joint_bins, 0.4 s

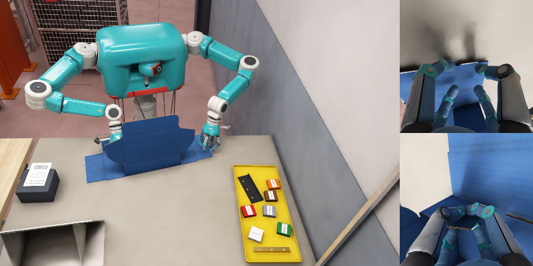R joints 76 58 -85 120 45 -71 -43, 499 -199 39, 58 1 -82, -56 73 -39, 0, tips 0 -6 123, 7 0 122, 0 8 123, -7 0 122. L joints 73 56 -75 100 -100 61 104, 520 186 30, 25 -24 -94, 72 69 1, 40, tips 0 26 123, 32 0 125, 0 -27 123, -27 0 123. Torso joints 430. Base. Camera 1394 -240 1061, -66 29 -70, 34 94 7

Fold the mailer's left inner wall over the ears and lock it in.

128 128 128 128 128 128 128 0 128 128 128 128 128 128 128 128 128 128 128 128 132 128 130 129 131 132 129 80 128 128 128 125 128 126 128 128 128 128 128 128 128 128 128 128
